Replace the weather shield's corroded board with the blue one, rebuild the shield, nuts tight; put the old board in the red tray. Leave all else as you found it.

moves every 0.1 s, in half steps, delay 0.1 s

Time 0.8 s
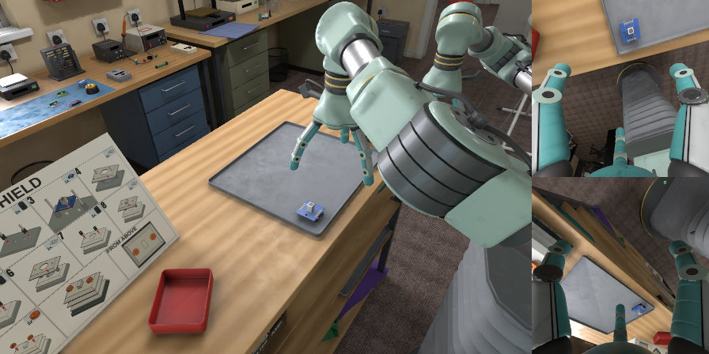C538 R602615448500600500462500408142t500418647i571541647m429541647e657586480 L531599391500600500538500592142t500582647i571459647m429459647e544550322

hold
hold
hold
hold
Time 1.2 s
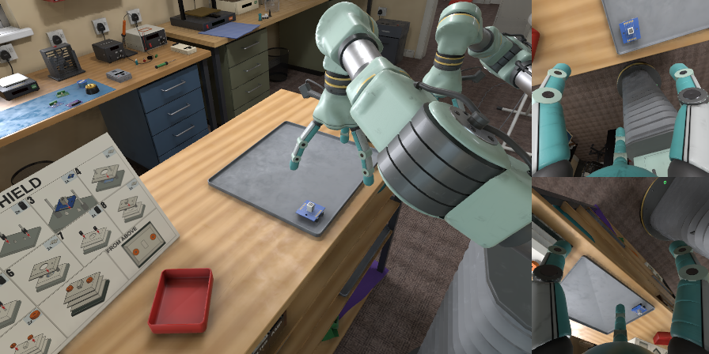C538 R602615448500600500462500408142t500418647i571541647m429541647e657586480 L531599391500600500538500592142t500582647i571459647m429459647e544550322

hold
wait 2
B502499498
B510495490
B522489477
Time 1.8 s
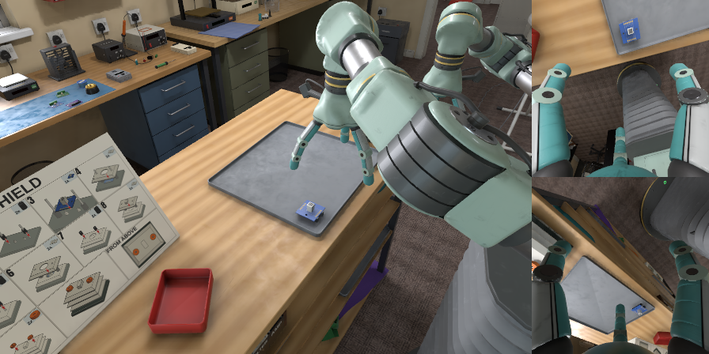C538 R603615448500600500462500408142t500418647i571541647m429541647e657586480 L531599391500600500539500592142t500582647i571459647m429459647e543550322

B534482466
B541478459
B542477457
B538479461
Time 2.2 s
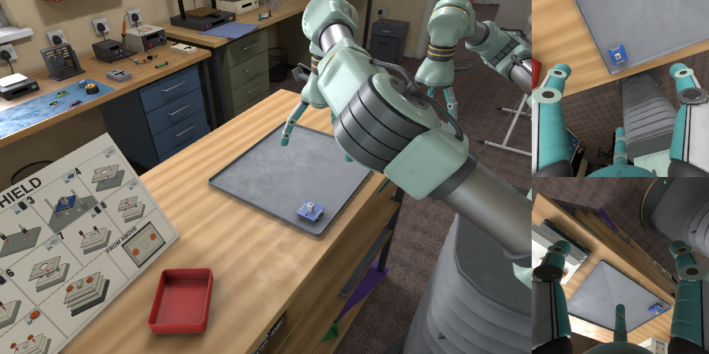C538 R603616468500600499451500413142t500418647i571541647m429541647e662586492 L526600419501600499549500587142t500582647i571459647m429459647e531551349

B529484470
B516492483
hold
hold
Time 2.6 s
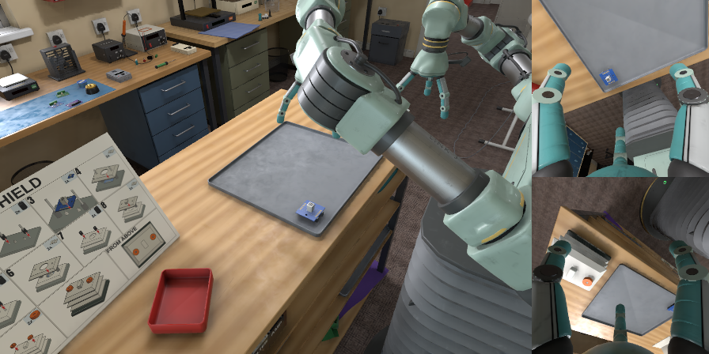C538 R606615477500600499446500416142t500418647i571541647m429541647e666586498 L526599433500600499554501584142t500582647i571459647m429459647e526550361

hold
hold
hold
hold
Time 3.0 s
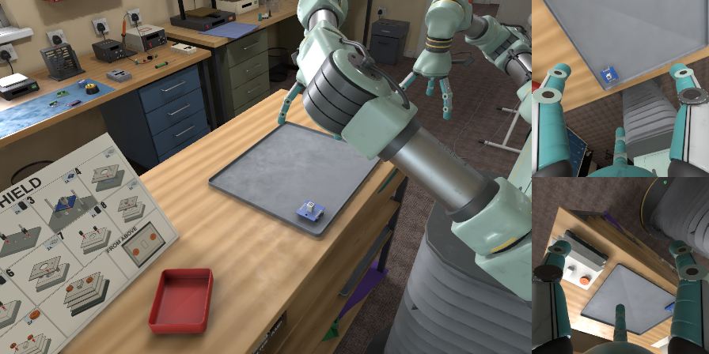C538 R606615475500600500447500415142t500418647i571541647m429541647e665586498 L526599431500600500554500584142t500582647i571459647m429459647e527550362

hold
hold
hold
hold
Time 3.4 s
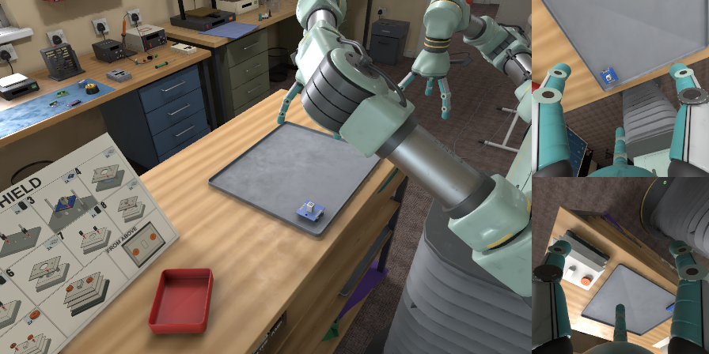C538 R606615476500600500446500416142t500418647i571541647m429541647e665586498 L526599432500600500554500584142t500582647i571459647m429459647e527550362

hold
R500500503500504500500t500501500i499500500m501500500 L497498495
R497502521500522500500t500509500i492496500m508496500 L478500473
R496508544500546500500t500512500i490494500m510494500e517494496 L454502447
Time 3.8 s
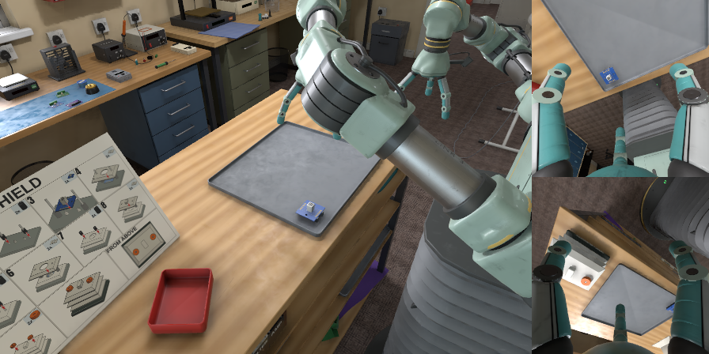C538 R606615477500600500445500416142t500419647i570541647m430541647e665586498 L526599432500600500554500584142t500582647i571459647m429459647e527550362

R494514571500572500500t500511500i491494500m509494500e525496495 L425506416
R492518588502588501500t500508499i491495499m509495499 L405508396
R491520598502598501500t500506500i491495500m509495500 L391510384
R492522601501602498500t500505500i490495500m509495500e500506500 L388512382
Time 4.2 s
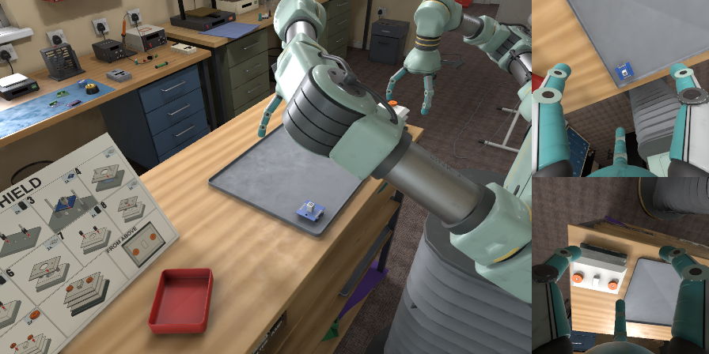C538 R604619492500600499411499454114t500434647i556532647m444532647e669587497 L510601415500600500554500584142t500582647i571459647m429459647e517551345

R492524604501602498500t500506500i490494500m510494500e493508502 L388514382
R490522603503600500500t500507500i490494500m510494500 L391516382
R490520591503588500500t500508500i490494500m510494500 L391514382
R491518577503574500500t500508500i490494500m510494500e478504504 L391512382
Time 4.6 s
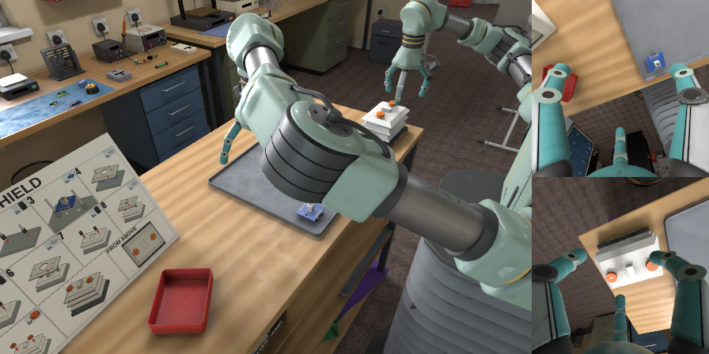C538 R603623508500600499400500507094t500441647i545526647m454526647e669588497 L493604397500600500554500584142t500582647i571459647m429459647e513553331

R494512556502554501500t500508500i490494500m510494500 L391508379
R498506536502536501500t500508500i490494500m510494500 L394506381
Rt500508500i489494500m511494500 L409504395
Rt500511500i489494500m511494500 L426504415
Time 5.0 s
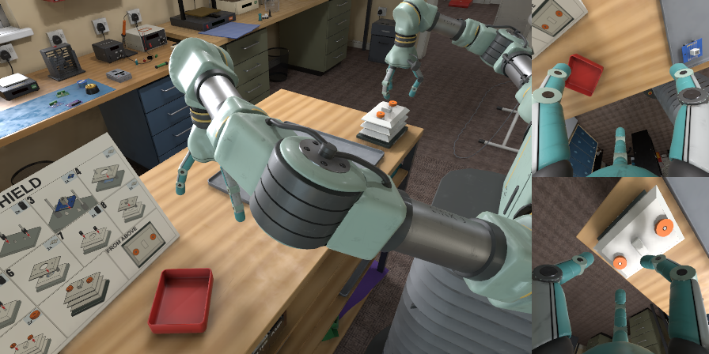C538 R602626518500600499408500538069t500451647i534520647m466520647e666588498 L473606376500600500554500584142t500582647i571459647m429459647e510555317

R501496498t500512500i490494500m510494500 L450504441
Rt500512500i495497500m505497500 L470502461
Rt500512500i496498500m504498500 L487500481
Rt500504499i498499499m502499499
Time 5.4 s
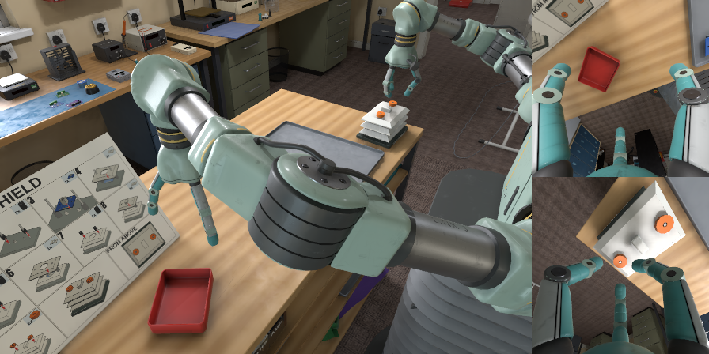C538 R602626519500600500408500539043t500466647i524514647m476514647e666588498 L464606366500600500554500584142t500582647i571459647m429459647e510557312

Rt500511496i484491493m516491493
Rt500504500i500499500m501500500
Ri503501501
Rt500500502m493504503
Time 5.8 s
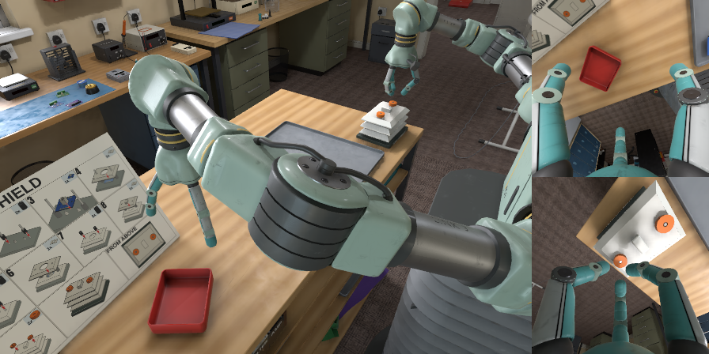C538 R602626519500600500408500539028t500474645i517510645m483510645e666588498 L464606365500600500554500584142t500582647i571459647m429459647e510557312

hold
R501494496 L503498497
L502498494
R501494496
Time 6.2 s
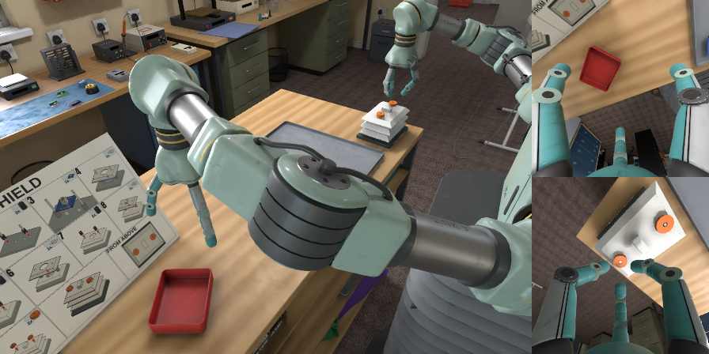C538 R602625519500600500408500539036t500474647i523513646m478513647e666588498 L464606365500600500554500584142t500582647i571459647m429459647e510557311

hold
L503498497
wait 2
R500504497500536500500
R501512496500566500500
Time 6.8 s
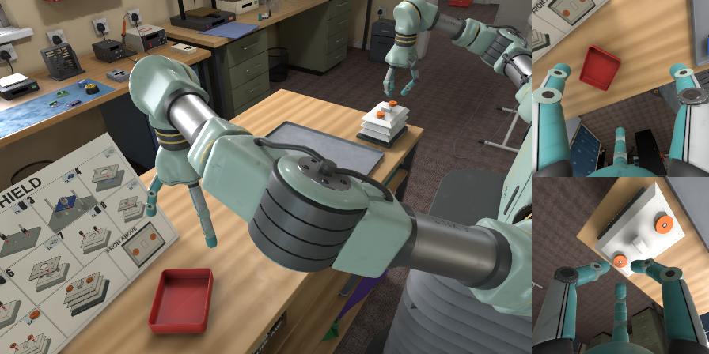C538 R602625518500600500408500539036t500474647i523513646m478513647e666588498 L465606365500600500554500584142t500582647i571459647m429459647e510557311

R501524496500578500500
R503530497500562500500
R503532497500536500500
R503526497500516500500
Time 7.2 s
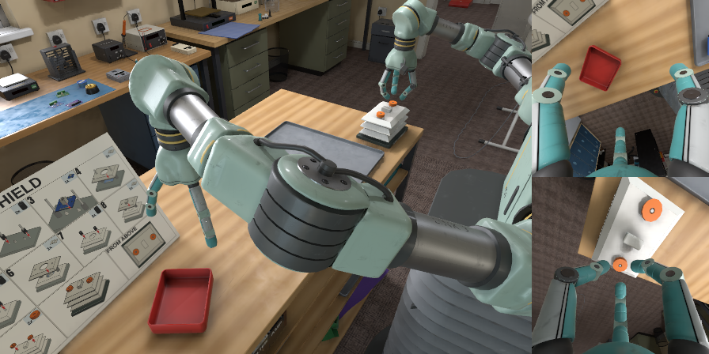C538 R602629518500600500430500571036t500474647i523513646m478513647e666591498 L465606365500600500554500584142t500582647i571459647m429459647e510557311

R501520498
R500512497
R500508497
R500506497
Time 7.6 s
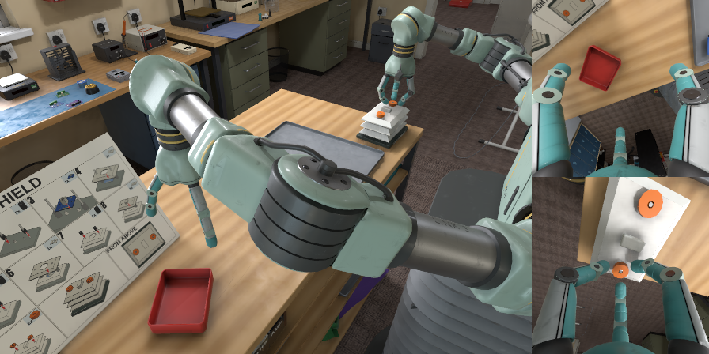C538 R602633518500600500435500576036t500474647i523513646m478513647e667594498 L465606365500600500554500584142t500582647i571459647m429459647e510557311

hold
R501502498
hold
hold
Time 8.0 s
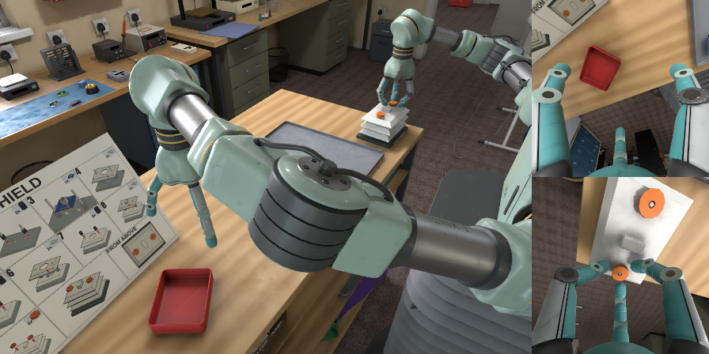C538 R602635518500600500435500576036t500474647i523513646m478513647e667594498 L465606365500600500554500584142t500582647i571459647m429459647e510557311

hold
Rt500504500i497499500m503498500
Rt500505500i496498500m504497500
Rt500505500i496498500m504497500
Rt500505500i496498500m504497500
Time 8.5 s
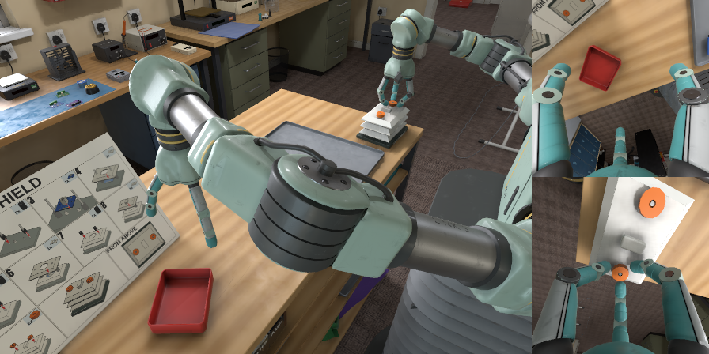C538 R602635518500600500435500576029t500478647i520511646m481511647e667595498 L465606365500600500554500584142t500582647i571459647m429459647e510557311

Rt500505500i496498500m504498500
Rt500505500i496498500m505498500
Rt500499500i499500500m505498500
Rt500504498i496498498m504498498
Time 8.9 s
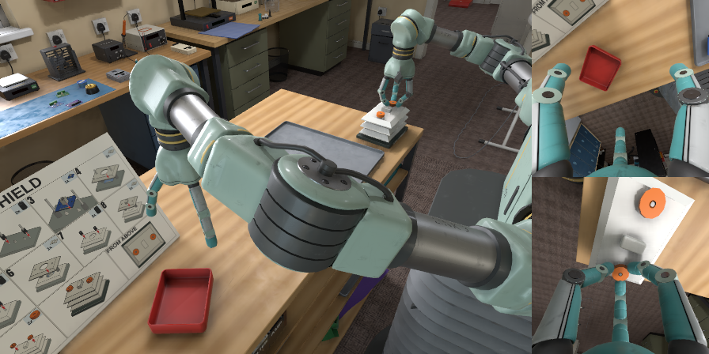C538 R602635518500600500435500576023t500480647i517510647m484509648e667594498 L465606365500600500554500584142t500582647i571459647m429459647e510557311

Rt500510495i489493494m511493493
Rt500513494i486491492m513492492
R501498496500492500500t500512495i487492493
R501496496500454500500
R501496496500410500500
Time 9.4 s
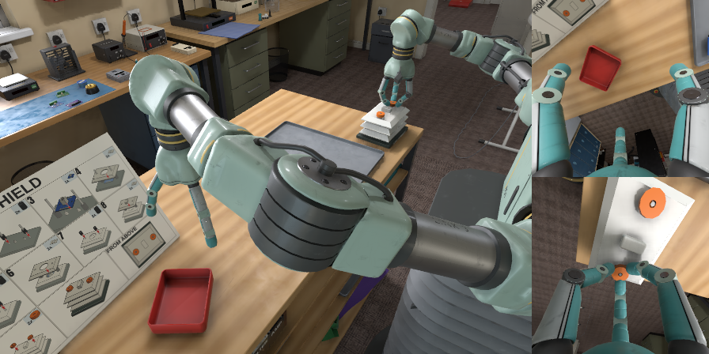C538 R602635518500600500433500574020t500482646i516509646m485508646e667594498 L465606365500600500554500584142t500582647i571459647m429459647e510557311

R500496497502378501500
R501496498502368501500
R501496498500366500500
R501496498500372500500t500512495i487491493m516492492
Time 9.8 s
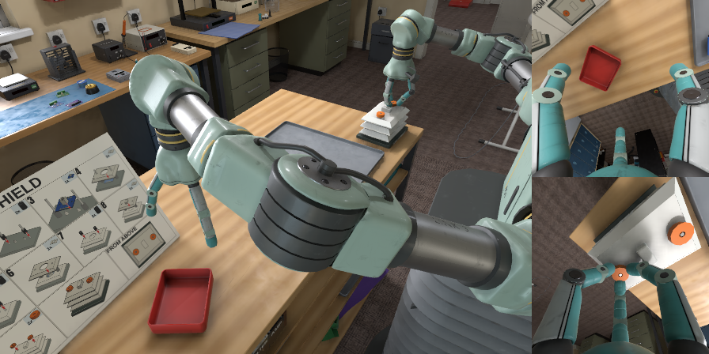C538 R602635518500600500403500522020t500482646i516509646m484508646e668593498 L465606365500600500554500584142t500582647i571459647m429459647e510557311

R500496497500410500500t500513494i485490492m517490490
Rt500515493i483489490m519489489
Rt500513494i485491492m516491491
Rt500510495i488493494m513493493
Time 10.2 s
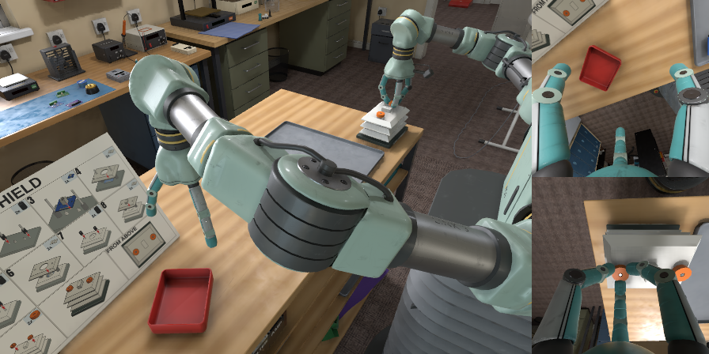C538 R602635518500600500407500464019t500482646i516509646m485508646e668591498 L465606365500600500554500584142t500582647i571459647m429459647e510557311

hold
hold
hold
R500496497500450500500
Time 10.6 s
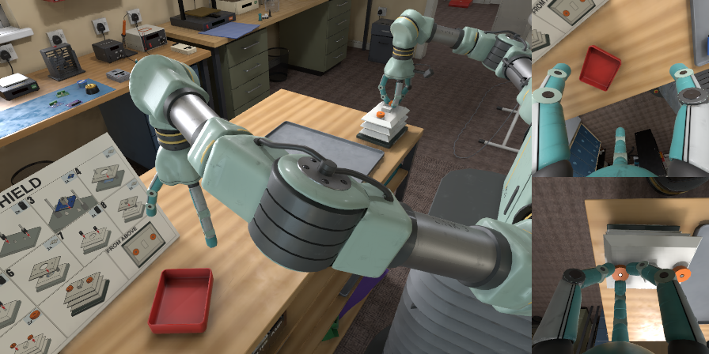C538 R602635518500600500407500463019t500482646i516509646m485508646e668591498 L465606365500600500554500584142t500582647i571459647m429459647e510557311

R500496497500400500500
R500496497500362500500
R500496497500354500500t500512495m514492492
R500496497500354500500t500513494i485492492m516491491
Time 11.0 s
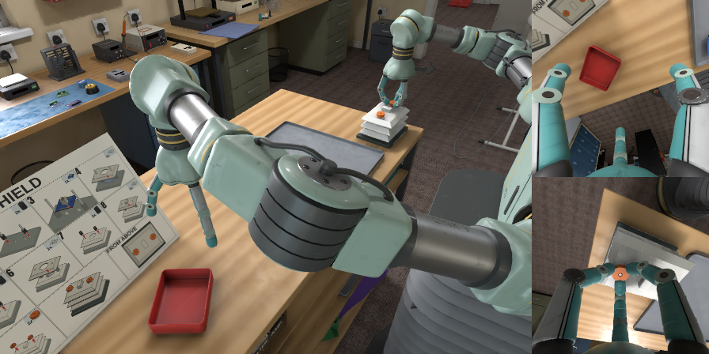C538 R602635518500600500433500425019t500482646i516509646m485508646e668590498 L465606365500600500554500584142t500582647i571459647m429459647e510557311

R500496497500354500500t500514493i483491491m518490489
R500496497502354501500t500515493i483490490m519489489
R500496497502352501500
R501496496500352500500
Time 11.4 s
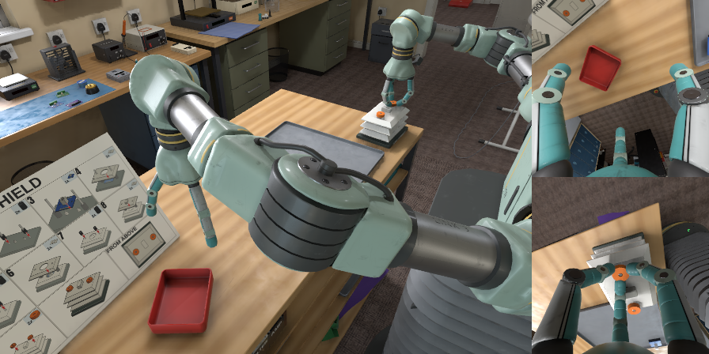C538 R602635518500600500516500401019t500483646i516509646m485508646e668588498 L465606365500600500554500584142t500582647i571459647m429459647e510557311

R501496496500352500500
R501496496500354500500e496480499
R501496496500354500500
R501496496500354500500
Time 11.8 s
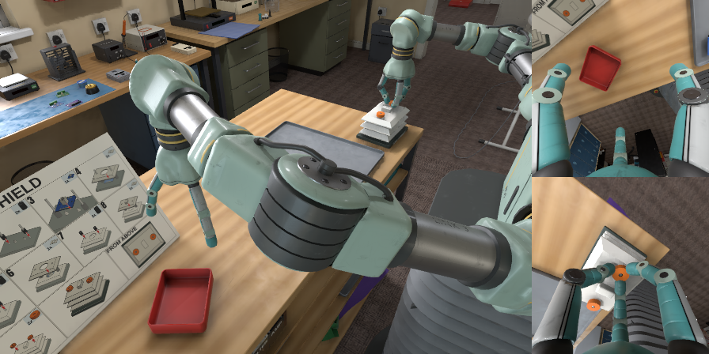C538 R602635518500600500592500462019t500483646i516509646m485508646e669585497 L465606365500600500554500584142t500582647i571459647m429459647e510557311

R501498496500354500500
R500496497500354500500
R500496497500352500500
R501496498500352500500
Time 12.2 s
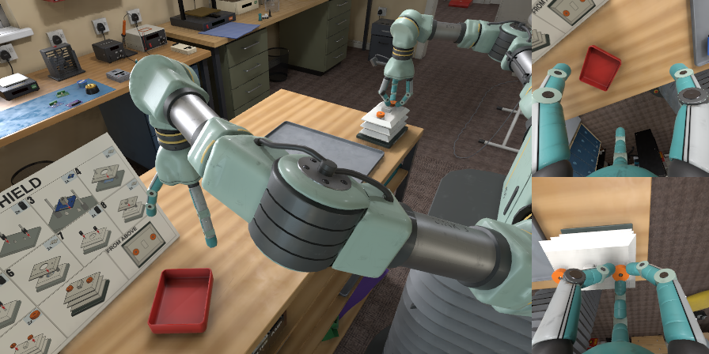C538 R602635518500600500588500548019t500483646i516509646m485509646e669583497 L465606365500600500554500584142t500582647i571459647m429459647e510557311

R501498498500352500500
R501498498500354500500
R501498498500362500500
R501498498500404500500
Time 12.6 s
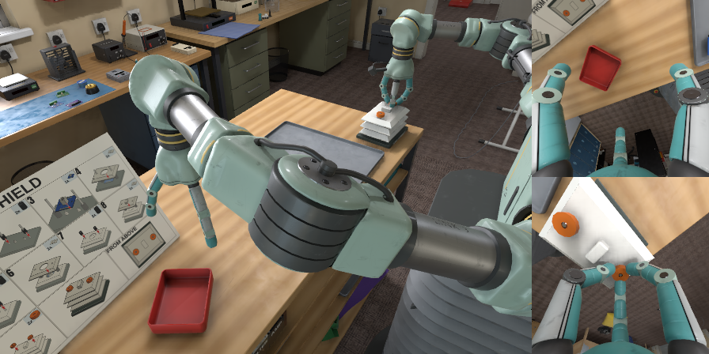C538 R602635518500600500517500599019t500483646i515509646m485508646e669582497 L465606365500600500554500584142t500582647i571459647m429459647e510557311

R500498497500450500500
Rt500512495i486493493m516490491
Rt500514493i484492491m518489489
Ri483491491m519489488
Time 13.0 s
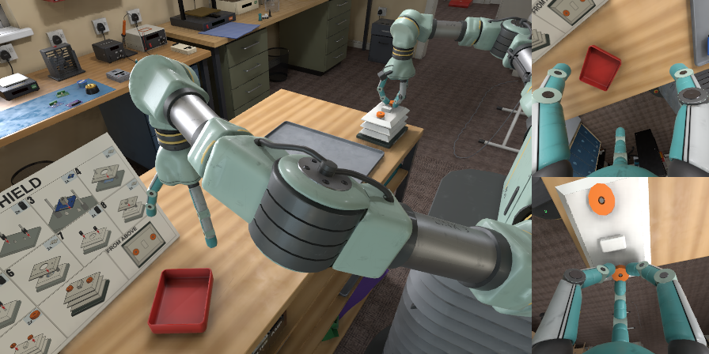C538 R602635518500600500485500599019t500483646i515509646m484508646e669581497 L465606365500600500554500584142t500582647i571459647m429459647e510557311

R501498498500504500500t500511495i487493494m515491492
R501498498500516500500t500504499i496498499m505497498
R501498498500536500500t500499500i501500500m499500500
R501498498502574501500t500498500i502501500m498501500
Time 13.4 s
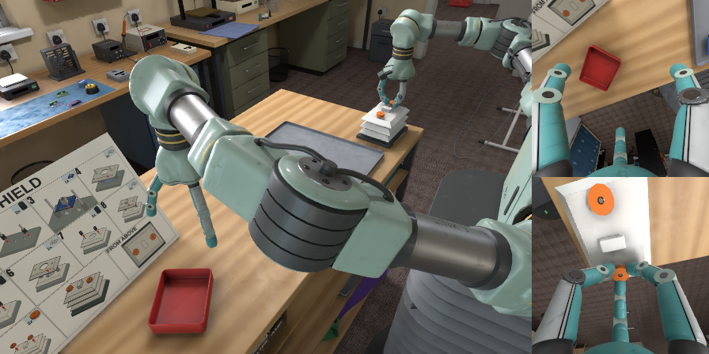C538 R602635518500600500490500599020t500482647i516509646m484509647e669581497 L465606365500600500554500584142t500582647i571459647m429459647e510557311

R501498498502612501500t500497500i502502500m497501500
R501498498500636500500t500496500i503503500m497501500
R500496497500642500500t500495500i504503500m495502500
R501496496500644500500m497502500
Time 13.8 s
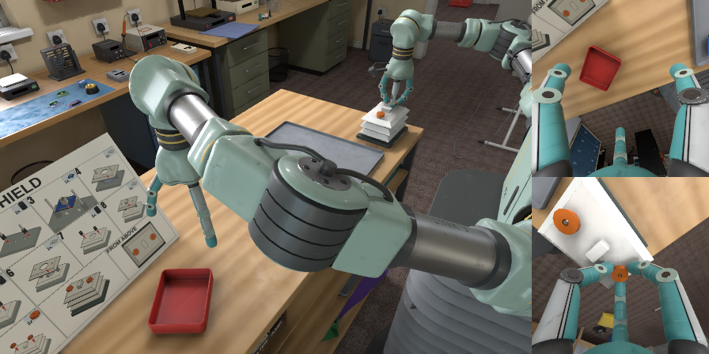C538 R602635518500600500553500585028t500478647i519511646m481510647e669583497 L465606365500600500554500584142t500582647i571459647m429459647e510557311

R501496496500644500500e493502502
R503498497500644500500
R501496496502644501500
R501498496500644500500
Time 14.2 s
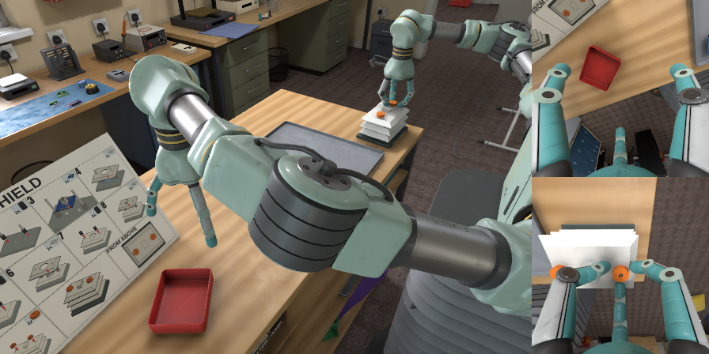C538 R602635518500600500597500524034t500475647i521513646m478512647e669584497 L465606365500600500554500584142t500582647i571459647m429459647e510557311

R501498496500644500500
R501498498500644500500
R503498497501644498500
R503496497500644500500
